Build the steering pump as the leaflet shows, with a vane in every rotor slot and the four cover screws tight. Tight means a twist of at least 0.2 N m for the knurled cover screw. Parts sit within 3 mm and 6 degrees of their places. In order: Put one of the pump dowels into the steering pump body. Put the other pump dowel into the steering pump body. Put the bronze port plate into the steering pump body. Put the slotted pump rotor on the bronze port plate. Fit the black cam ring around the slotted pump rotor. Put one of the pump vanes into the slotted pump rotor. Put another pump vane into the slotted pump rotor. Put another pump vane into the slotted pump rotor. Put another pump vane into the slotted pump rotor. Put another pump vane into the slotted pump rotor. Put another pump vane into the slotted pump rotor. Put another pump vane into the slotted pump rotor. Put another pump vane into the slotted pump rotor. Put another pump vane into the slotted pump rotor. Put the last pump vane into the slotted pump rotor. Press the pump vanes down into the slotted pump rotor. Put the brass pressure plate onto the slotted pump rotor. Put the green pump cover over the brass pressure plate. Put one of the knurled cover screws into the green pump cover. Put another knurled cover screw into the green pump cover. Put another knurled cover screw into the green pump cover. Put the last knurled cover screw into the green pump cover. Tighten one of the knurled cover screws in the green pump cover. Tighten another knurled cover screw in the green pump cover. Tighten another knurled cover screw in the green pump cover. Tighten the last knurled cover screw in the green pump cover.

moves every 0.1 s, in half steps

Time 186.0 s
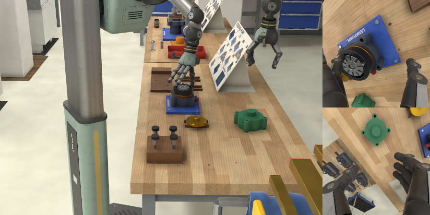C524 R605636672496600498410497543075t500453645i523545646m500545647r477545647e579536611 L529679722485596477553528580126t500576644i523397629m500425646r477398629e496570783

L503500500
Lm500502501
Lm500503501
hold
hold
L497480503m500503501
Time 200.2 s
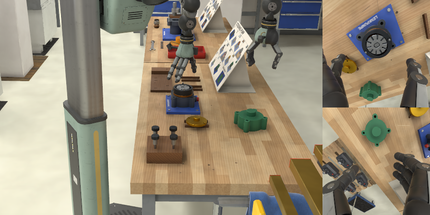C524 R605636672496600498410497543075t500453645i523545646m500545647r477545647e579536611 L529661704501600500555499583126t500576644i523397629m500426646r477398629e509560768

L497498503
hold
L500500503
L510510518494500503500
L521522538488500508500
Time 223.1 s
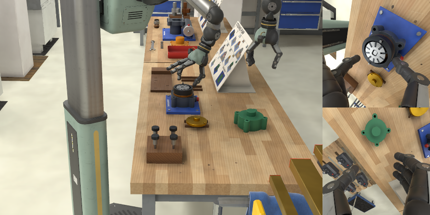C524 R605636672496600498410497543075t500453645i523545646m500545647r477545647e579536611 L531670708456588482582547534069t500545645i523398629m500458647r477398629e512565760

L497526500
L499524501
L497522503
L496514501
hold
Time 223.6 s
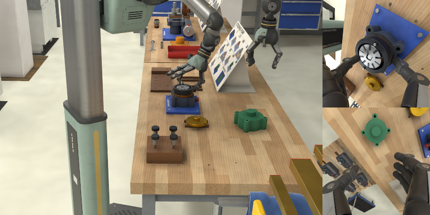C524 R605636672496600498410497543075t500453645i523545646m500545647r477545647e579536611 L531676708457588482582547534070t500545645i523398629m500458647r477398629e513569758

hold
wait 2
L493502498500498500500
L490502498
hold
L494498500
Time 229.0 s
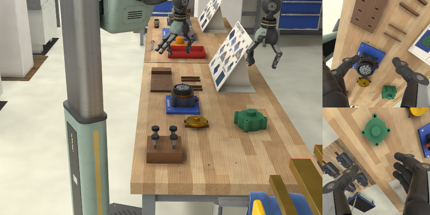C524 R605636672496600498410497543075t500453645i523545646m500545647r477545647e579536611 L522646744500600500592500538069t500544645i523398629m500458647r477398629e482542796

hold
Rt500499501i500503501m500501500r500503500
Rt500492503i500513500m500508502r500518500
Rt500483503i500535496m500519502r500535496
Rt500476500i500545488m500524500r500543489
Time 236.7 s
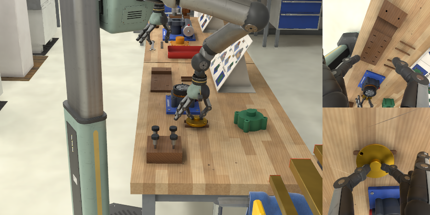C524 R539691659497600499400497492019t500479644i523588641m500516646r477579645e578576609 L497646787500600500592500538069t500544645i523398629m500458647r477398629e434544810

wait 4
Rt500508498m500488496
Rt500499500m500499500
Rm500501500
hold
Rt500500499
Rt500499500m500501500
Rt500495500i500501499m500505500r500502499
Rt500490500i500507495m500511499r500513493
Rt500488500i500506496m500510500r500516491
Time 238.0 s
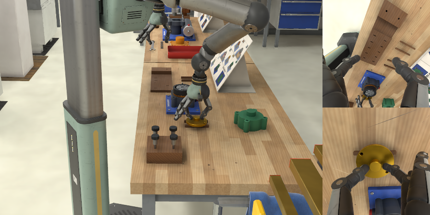C524 R539691659497600499400497492031t500474644i523588641m500523646r477582643e578576609 L497646787500600500592500538069t500544645i523398629m500458647r477398629e434544810

Rt500489500i500512491r500515491
Rt500491500i500508493r500511492
Ri500504496m500501500r500508494
R499496499i500506495
R499488499t500499501r500504496
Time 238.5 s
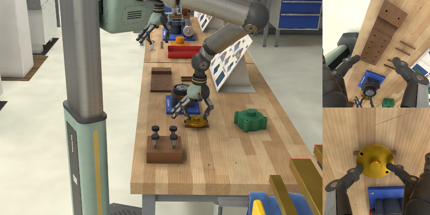C524 R539691659497600499400497492048t500463644i523599632m500529647r477600632e578576609 L497646787500600500592500538069t500544645i523398629m500458647r477398629e434544810

R499482499t500504501
R499482499t500506500
R497486500t500506500
hold
hold
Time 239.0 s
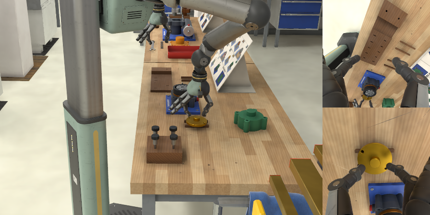C524 R539687659497600499400497492044t500467645i523603629m500529647r477602629e578574608 L497646787500600500592500538069t500544645i523398629m500458647r477398629e434544810

hold
Rt500501500
R500502497
R500508497
R500514497
R501516499501500501500
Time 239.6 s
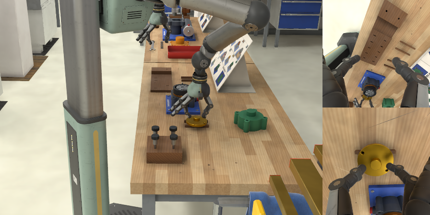C524 R539689659497600499400497492042t500469645i523603629m500529647r477602629e578575608 L497646787500600500592500538069t500544645i523398629m500458647r477398629e434544810

R501510499
hold
R499500499
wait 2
Rt500504500m500497500
R497500500t500505500m500495500
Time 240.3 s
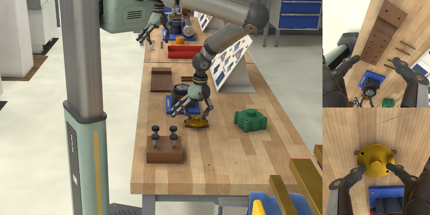C524 R539690659496600500400496492040t500470645i523603629m500528647r477602629e577576608 L497646787500600500592500538069t500544645i523398629m500458647r477398629e434544810

Rt500505500
Rt500505500m500495500
Rt500505500m500495500
Rt500505500m500495500
Rt500505500m500495500
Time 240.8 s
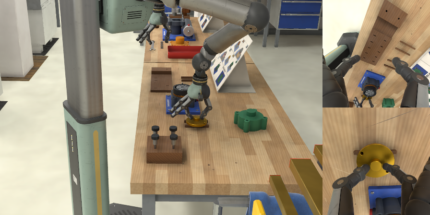C524 R539691659496600500400496492025t500477645i523603629m500520646r477602629e577576608 L497646787500600500592500538069t500544645i523398629m500458647r477398629e434544810

Rt500505500m500495500
Rt500502500m500495500
Rt500506498m500491497r500500501
Rt500518492i500497503m500473487r500496503
Rt500530485i500494505m500459474r500494505
Rt500532482i500492506m500456469r500491507
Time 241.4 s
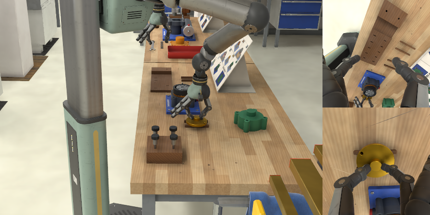C524 R539691659496600500400496492018t500480644i523601630m500517646r477600632e577576608 L497646787500600500592500538069t500544645i523398629m500458647r477398629e434544810

Rt500532482i500494505m500456469r500494504
R497496497i500494505r500497502
R497494497t500531483i500493505
R500490497i500494504r500501499
R501488499
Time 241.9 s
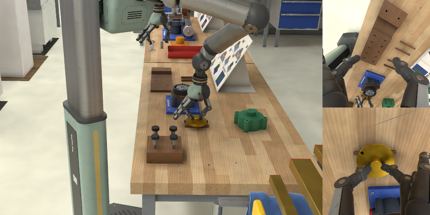C524 R539690658496600500400496492017t500482644i523589640m500517646r477587642e577576608 L497646787500600500592500538069t500544645i523398629m500458647r477398629e434544810

R499486499i500496502
R497476500e505482506
R496458501i500495502m500455469
R494444511500506500500i500495502
R490442525499514499500i500495503
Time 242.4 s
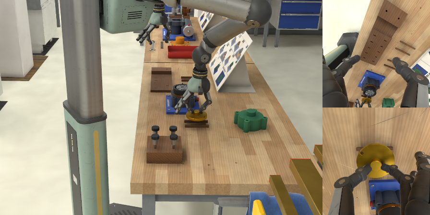C524 R539682660496600500400496494017t500482644i523583643m500517646r477584643e579571608 L497646787500600500592500538069t500544645i523398629m500458647r477398629e434544810

R485442546499524499500i500495502
R478450560500532500500
R477456567500536500500
R478462568499536501500e501486579
R479464570500536500500e499484579
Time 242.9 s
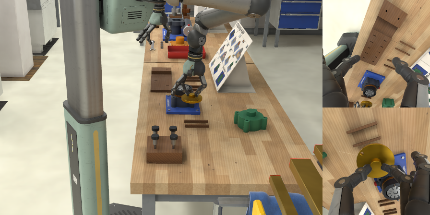C524 R534670676496600501403496523017t500482644i523578645m500517646r477584643e581567626 L497646787500600500592500538069t500544645i523398629m500458647r477398629e434544810

R479464570500538500500e495486575
R479462570500538500500e490484573
R479464570500536500500e487472576
R478468568500536500500e486464574
R481474566500536500500e484472566
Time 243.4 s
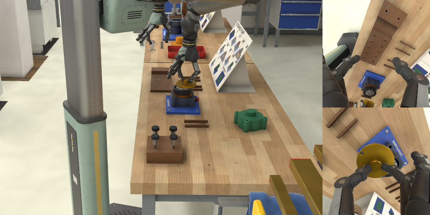C524 R529662696497600501416497555017t500482644i523578645m500517646r477584643e578561647 L497646787500600500592500538069t500544645i523398629m500458647r477398629e434544810

R483480556501532501500
R488488543503524500500
R493508525501516499500
R498528513500510500500
R500534503
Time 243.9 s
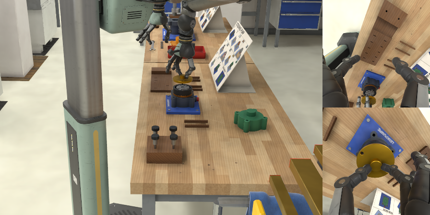C524 R526663707497600502430497571017t500482644i523578645m500517646r477584643e574563656 L497646787500600500592500538069t500544645i523398629m500458647r477398629e434544810

R499526499
R499512496
R499500496
hold
hold
R500496497
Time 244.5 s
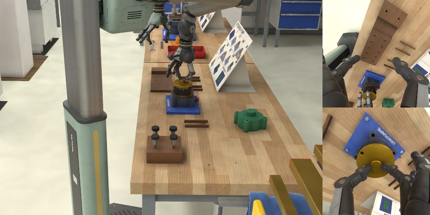C524 R526667707497600502430496571017t500482644i523578645m500517646r477584643e574566656 L497646787500600500592500538069t500544645i523398629m500458647r477398629e434544810

R501500499500500503500
R501504499497500505500
R500504500
R499504499
R499504499
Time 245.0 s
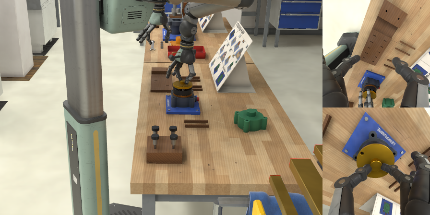C524 R527669707495600501430496571017t500482644i523578645m500517646r477584643e574567656 L497646787500600500592500538069t500544645i523398629m500458647r477398629e434544810

R499502499
R500502497
R499502496
R499500496
hold
hold
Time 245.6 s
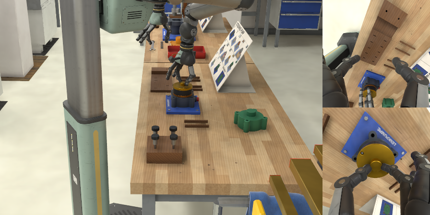C524 R527671707495600501430496571017t500481644i523578645m500517646r477584643e574568656 L497646787500600500592500538069t500544645i523398629m500458647r477398629e434544810

R499500499t500518492m500472486r500503498
Rt500502499m500497499r500501500
Rt500499500m500500501
Rm500501500
Rt500500499
Rt500499500m500500499r500499501
R499500496t500496500i500505498m500505499r500503498
R499500496t500490501i500512494m500510500r500510493
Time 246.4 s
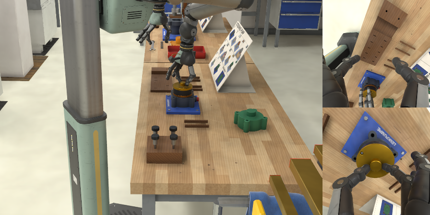C524 R527671707495600501430496571024t500478644i523579644m500520646r477585643e574568656 L497646787500600500592500538069t500544645i523398629m500458647r477398629e434544810

Rt500487501i500514492m500510501r500514490
Rt500487501i500513492m500506501
Rt500489501i500512492r500507495
Rt500491501i500509493r500504496
R502492496i500507494r500504496
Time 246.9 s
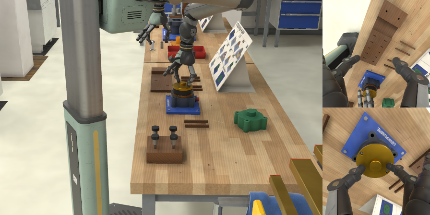C524 R526671708495600501430496571044t500467644i523598633m500529647r477597634e574568656 L497646787500600500592500538069t500544645i523398629m500458647r477398629e434544810

R502470496r500505495
R499452496t500502500r500505496e507464496
R499448496t500506500
R499458499
R499478499t500505500
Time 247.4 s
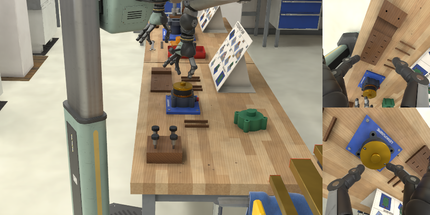C524 R527660707495600501430496571044t500466645i523602629m500529647r477603629e575561656 L497646787500600500592500538069t500544645i523398629m500458647r477398629e434544810

hold
hold
hold
Rt500499500i500500501m500502500r500499501
Rt500489503i500494505m500512503r500493506
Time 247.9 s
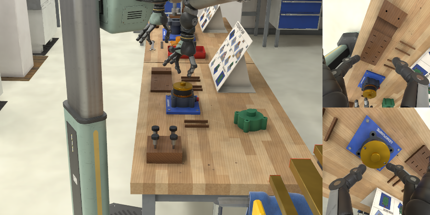C524 R527660707495600501430496571042t500469645i523602629m500529647r477603629e575560656 L497646787500600500592500538069t500544645i523398629m500458647r477398629e434544810

Rt500473504i500483512m500523503r500483512
Rt500461501i500476515m500536501r500479514
Rt500465497i500478512m500534497r500480511
Rt500477495r500486507
Rt500488496
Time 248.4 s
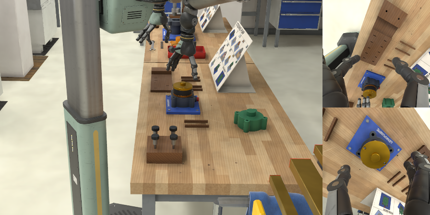C524 R527660707495600501430496571123t500429647i523576646m500570648r477578645e575560656 L497646787500600500592500538069t500544645i523398629m500458647r477398629e434544810

hold
Rt500498499
R506496492500502500500r500499500
R522490483500504500500t500505502i500497501m500497501r500496501
R543490467500508500500t500501500i500498500m500499500r500499500
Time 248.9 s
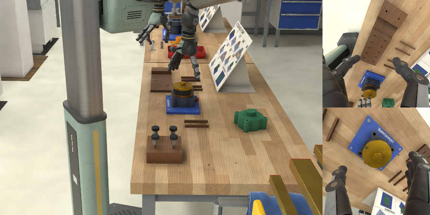C524 R528659707495600501431496572126t500425645i523574646m500573647r477574647e576560653 L497646787500600500592500538069t500544645i523398629m500458647r477398629e434544810

R565502450500512500500t500503501i500498501m500499501r500499501
R578512440501514499500t500508502i500496501m500496501r500496501
R580516439501514499500t500499500i500499500m500501500r500501500e517498415
R577518439499514499500t500503501i500498500m500498500r500498500e513496419
R578516440499516499500t500496498i500502499m500502499r500501499e509496417
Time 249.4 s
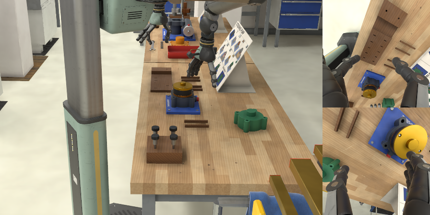C524 R549662691496600502441496580124t500429647i523570647m500571648r477572648e581559630 L497646786500600500592500538069t500544645i523398629m500458647r477398629e434544810

R577516442500516497500m500501499
R581516441500514497500
R581518441500514497500
R580516439500516497500
R578516440499514499500e493496447
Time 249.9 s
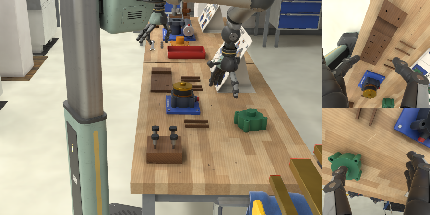C524 R571667675498600502453497588126t500427645i523571647m500572647r477572647e580559609 L497646787500600500592500538069t500544645i523398629m500458647r477398629e434544810

R581516438499514499500e491498451
R578516440500514497500e490502453
R575518443501514499500e491502463
R563520451500512500500
R543524467499510499500
